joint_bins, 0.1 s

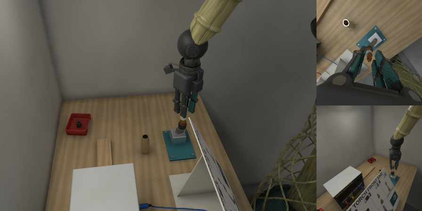R joints 146 -2 -18 124 27 -26 44, 589 -353 198, 0 0 -100, -99 -12 0, 26. Torso joints 750. Base. Camera 1077 177 785, -45 -63 -63, -83 56 4

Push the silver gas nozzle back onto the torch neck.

132 125 125 125 127 120 130 73 128 128 128 128
